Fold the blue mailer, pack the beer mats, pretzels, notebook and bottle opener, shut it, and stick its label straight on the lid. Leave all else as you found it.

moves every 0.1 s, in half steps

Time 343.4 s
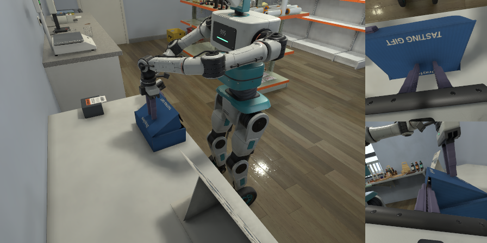C536 R473655514546500411418537457001e487617620 L460657478500600499545499411040e526579444

R502504501495500507500 L500504500
R500506500494500508500 L499506502
R498508499494500508500 L500506500
R498508499493500510500 L502506501
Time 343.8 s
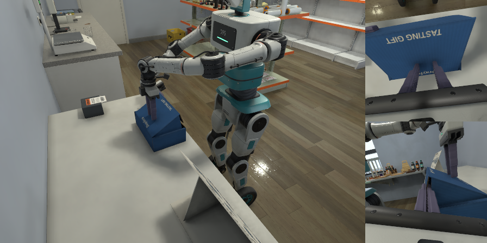C536 R473657514547500412416532456001e487618620 L460658478500600499545499411040e526580444

R498508499493500510500
R498506499493500510500 L502504501
R498506499493502510500 L500504500
R498504499494502508500 L500504500
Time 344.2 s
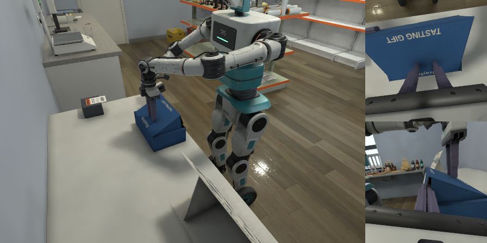C536 R473659514547500412415526455001e487619618 L460659478500600499546500411040e526580444

R498502499495500507500
R498502499495500507500
hold
L500502500
R498498499497502503500
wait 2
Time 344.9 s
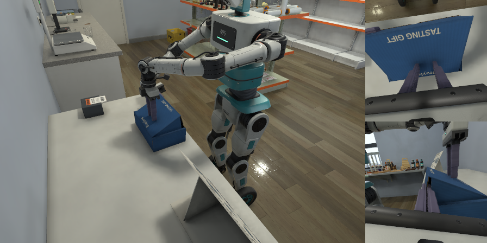C536 R473659514547500412414524454001e487620618 L460659478500600499546500411040e526580444

R497498497496502505500 L500504500
R497498497495502507500
R497498497494502508500 L500504500
R497498497494502508500
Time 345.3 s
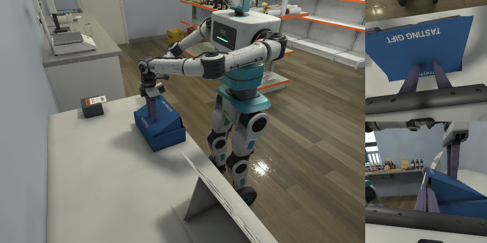C536 R472659514547500412414522454001e487620617 L460659478500600499546500411039e526580444

R497498497494502508500
R497498497494502508500
R499498497494502508500
R499500497 L499506502
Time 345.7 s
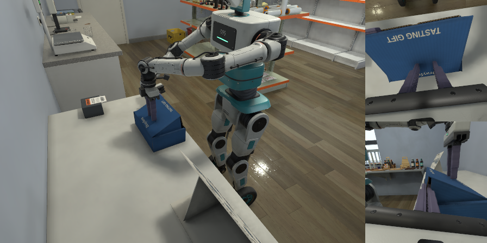C536 R472660513547501412413519454002e487620617 L460659478500600499546500411039e526580444

R501502498495502507500 L501506503
R501504498495500507500
R501504498
R503504499 L503504503
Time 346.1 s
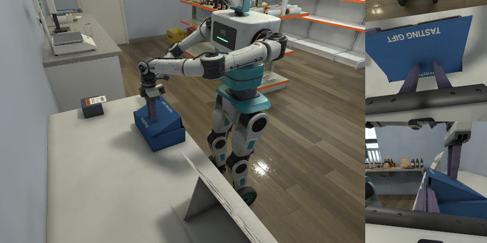C536 R472661513547500412413517454002e488621616 L460660478500600499546499411039e526580444

R504504502497502501500 L505504504
R504502502499502497500
R502500501 L503504503
R502500501498500499500
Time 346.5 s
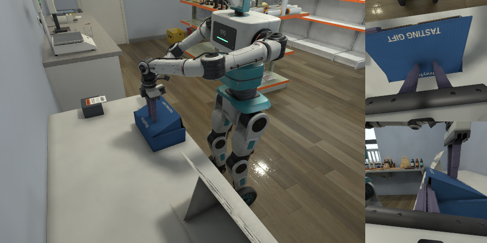C536 R473661514547500412413519454001e488621617 L460660478499600499546500411039e527581444

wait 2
R500500500
hold
R500500500497500501515
R502500501497500501507 L502504501
R502502501
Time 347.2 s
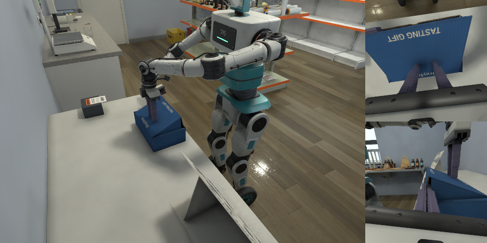C536 R473662514547500412413519454003e488621617 L461660478500600499546500411040e527581444

R504502502
R504502500 L501504503
L499504502
R504502502500500500500
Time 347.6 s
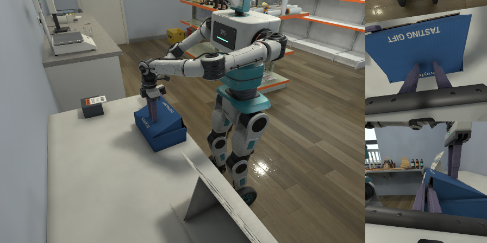C536 R474662514547500412413518454007e489621617 L461660478500600500545500411039e527581444

R500502504
R496502509
R493502510
R493502512
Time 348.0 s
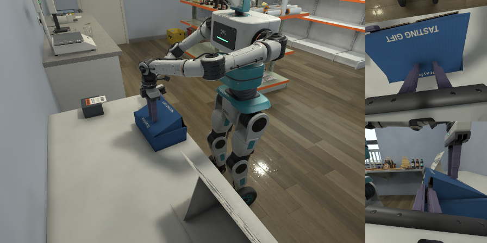C536 R473662515547500412413518454007e489621617 L461661478500600500545500411040e527581444

R493500512
R493500512
R493500510
R496500509
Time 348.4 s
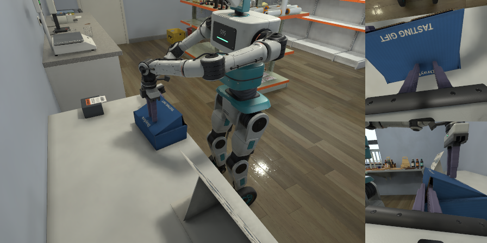C536 R472662518547500412413518454007e489621618 L461661478500600499545500411040e527581444

R496500509
R495500511
R493500510
R493500510
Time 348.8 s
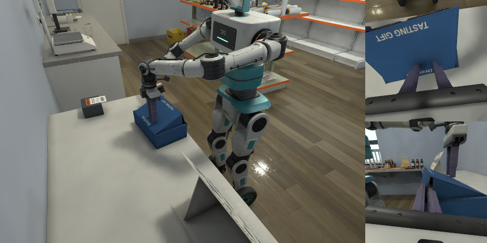C536 R471662520547500412413518454007e489621619 L461661478500600499545499411040e527581444

R493500510
R495500511
R495500511
R495500511
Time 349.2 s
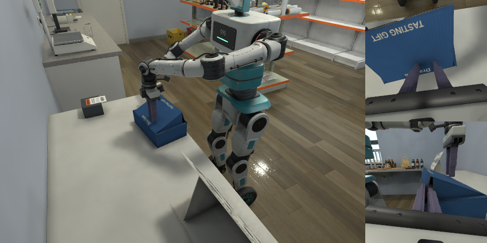C536 R470662522547500412413518454007e489620619 L461661478500600499545499411040e526581444

R493500512
R493500512500500500497
R493500510
R496500509 L502502501
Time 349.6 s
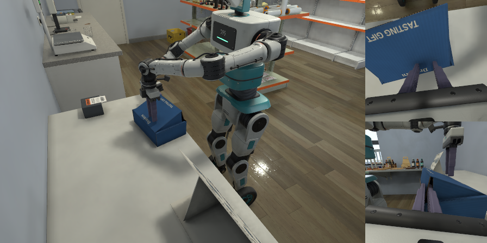C536 R468662525547500412413518454007e488620619 L461661478500600499545499411040e526581444

R496500509500500500508
R496500509
hold
hold
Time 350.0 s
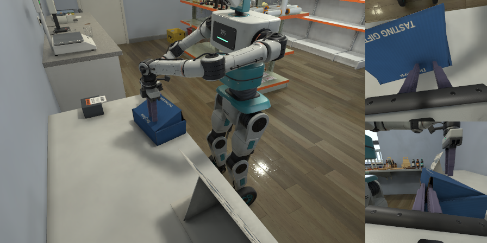C536 R468662526547500412413519454007e488620620 L461661478500600499545499411040e527581444

hold
hold
R500500500499502502490
hold
hold
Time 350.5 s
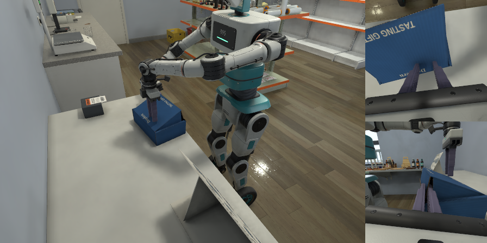C536 R468662526547500412413518454007e489620620 L461661478500600499545499411040e527581444

L502496505
R498502499500502500504 L503490512500498500500
R496500498 L507484520500496500500
R500500500500500500500 L500500500500500500500
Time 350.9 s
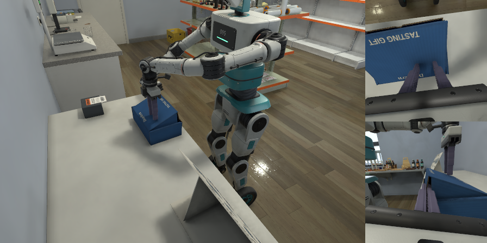C536 R468662526547499412413519454007e489620620 L462659481500600499547499412040e526580444

hold
hold
hold
hold
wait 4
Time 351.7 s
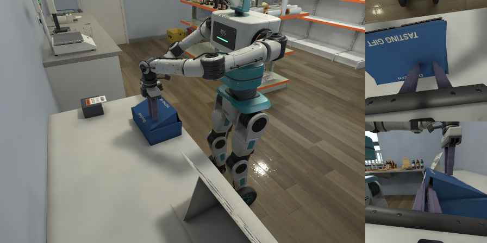C536 R468662526547499412413519454007e489620620 L461660479500600499546499411040e526581444

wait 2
L500502500
hold
L500502500
L500502500
L500504500
hold
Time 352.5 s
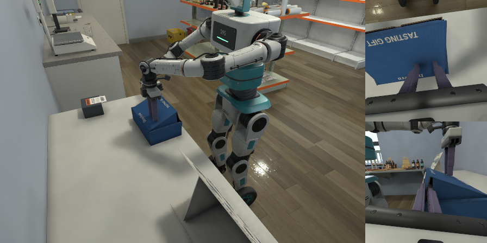C536 R468662526547499412413519454007e489620620 L461660479500600499546500411039e526581444

L500498500
hold
L500498500
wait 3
L500498500
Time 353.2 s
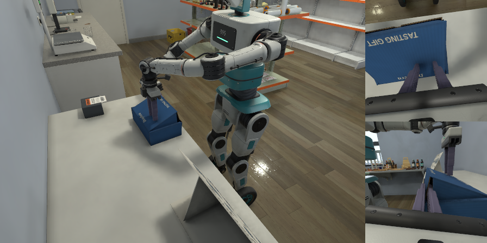C536 R468662526547499412413519454007e489620620 L461660479500600499546499411040e526581444

hold
L500502500
L500504500
L500504500
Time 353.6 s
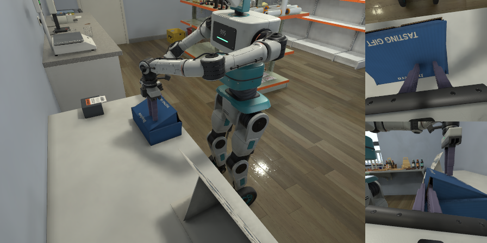C536 R468662526547499412413519454007e489620620 L461660479500600499546499411040e527581444

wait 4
L500502500
hold
L500504500
L499506502
hold
L500500500
L500498500
hold
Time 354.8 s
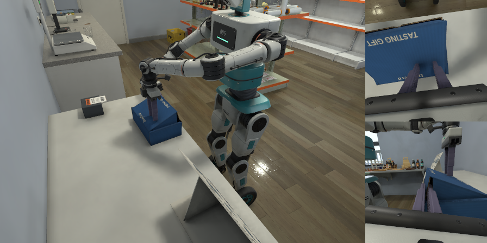C536 R468662526547499412413519454007e489620620 L461660479500600499546500411040e526581444

hold
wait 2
R502498501500500500509
R502496501 L500504500
R503494503 L500506500
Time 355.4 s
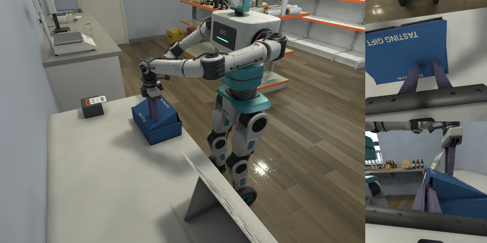C536 R468662526547499412413519454009e489620620 L461660479500600499546499411039e526581444

L500506500
R502496501 L502508501
hold
R499498502
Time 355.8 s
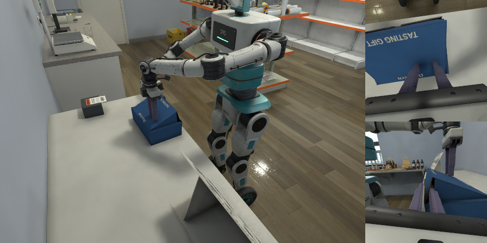C536 R469661527547499412413519454016e489620621 L461660480500600500546500411039e527581444

R497500503
R495498507
R493498512 L501508498
R491500516
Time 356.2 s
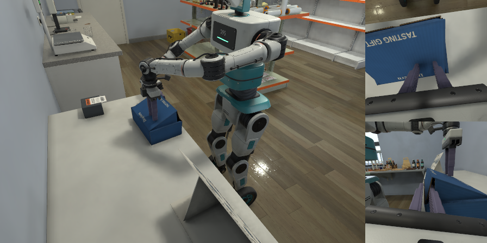C536 R468661528547499412414519454016e489619621 L461660480499600500546500411040e526581444

R494500515
R494502513
R493502510
hold
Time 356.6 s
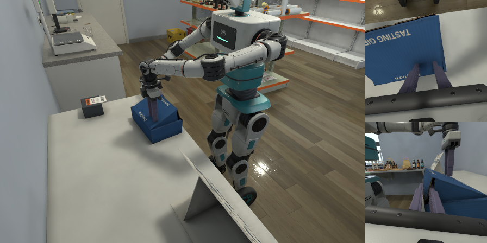C536 R467661530547499412413519454016e489619621 L461661480500600500546500411040e527582444

R498502504
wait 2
R499504502
R499506502
R498508504
R498510506 L500504500
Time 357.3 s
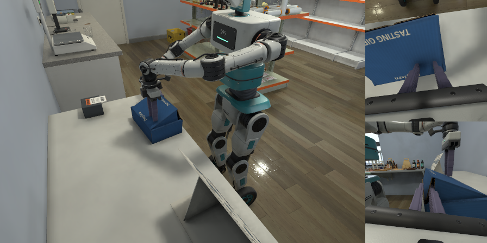C536 R467661530547499412413519453016e489619621 L461661479500600500546500411040e527582444

R498512506
R498510506 L501504498
L499504497
R499502502 L498504499
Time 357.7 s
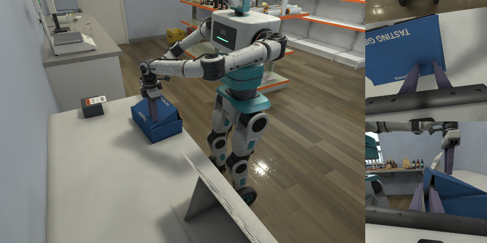C536 R466663531547499412413519454016e489620620 L461661479500600500546500411040e526582444

R498502504
R498502504
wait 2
R498500499
hold
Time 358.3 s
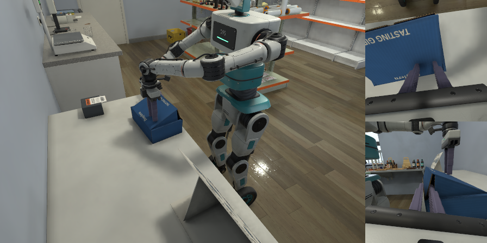C536 R466663532547499412413519454016e489620620 L461661479500600500546500411040e526582444

hold
R496500505
R493500510
R490500513
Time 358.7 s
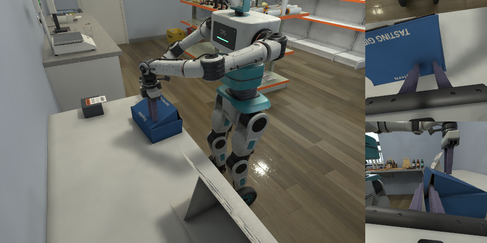C536 R465663534547499412413519454016e489620620 L461661479500600500546500411040e526582444

R489500515
R488500519
R486502522
R486502522
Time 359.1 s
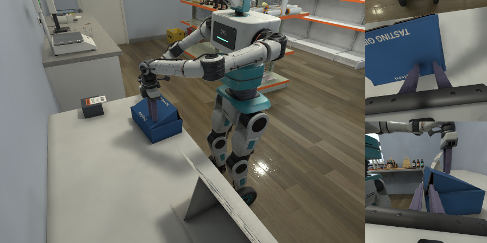C536 R462663538547499412413519454016e488620619 L461661479500600499546500411040e526582444

R489500521
R489500519
R488502519
R490500513
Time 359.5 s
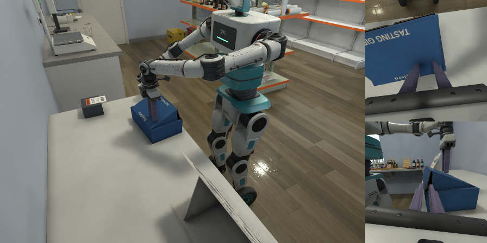C536 R460663542547499412413519454016e487620618 L461661479500600499546500411040e526582444

R496500509
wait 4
L500504500
L500506500
L502510501
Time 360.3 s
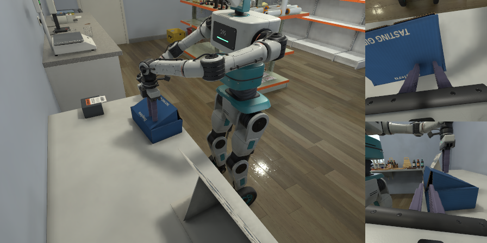C536 R460663543547499412413519454016e487619617 L461661479500600500546500411039e526582444

R498500499 L502514501
L502518501
L502518501
L502516501
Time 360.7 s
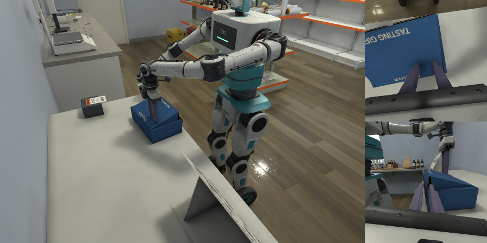C536 R460663543547499412413519454016e487620617 L461663480500600500546500411039e527583444

L502516501
L500516500
L500514500
L498512499
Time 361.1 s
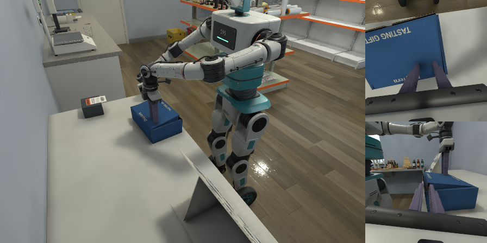C536 R460663543547499412413519454016e487620617 L462665480500600500546500411039e527584444

L498512499
L497512501
L497512501
hold
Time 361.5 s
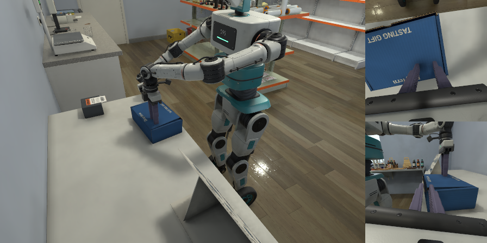C536 R460663543547499412413519454016e487619617 L462666480500600500546500411039e526585445

L498508499
L498508499
L498510499
hold
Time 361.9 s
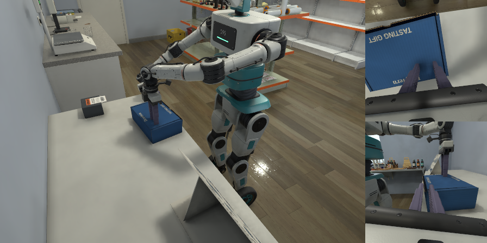C536 R460663543547499412413519454016e487619617 L462667480500600500546500411039e527585445

L498508499
L498508499
L499510497
L499512497
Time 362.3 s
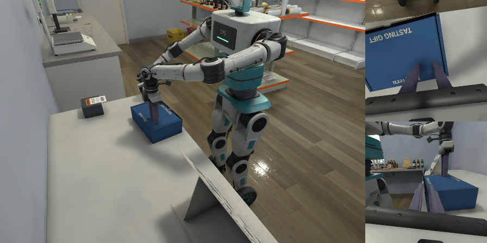C536 R460663543547499412413519454016e487619617 L462667480500600500546500411039e527585445

hold
hold
hold
R512502507502506501500
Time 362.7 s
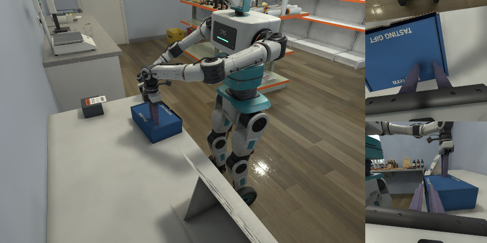C536 R460663543546499411413519454016e487619617 L462667480500600499546500411039e527585445

R527504514501512503500
R539504517502518505500
R543504512501524507500
R540506498501528507500
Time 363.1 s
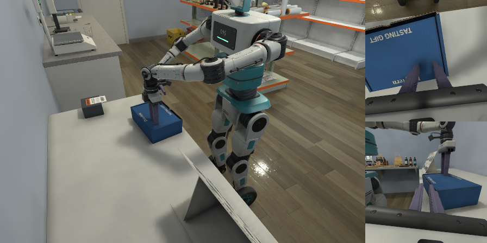C536 R469664546532502405406516469016e496616637 L462667480500600499546500411039e527585445

R537510481503528508500e541476561
R538514466503528508500
R543518455503528508500
R542518448501528507500
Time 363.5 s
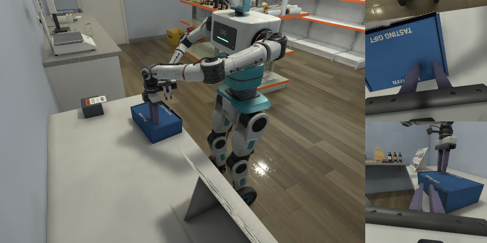C536 R478667537511506401401510490016e506613648 L462667480500600499546500411039e527585445

R537514444501528507500
R530512445504526506500
R523508447504524506500
R519508447504522506500
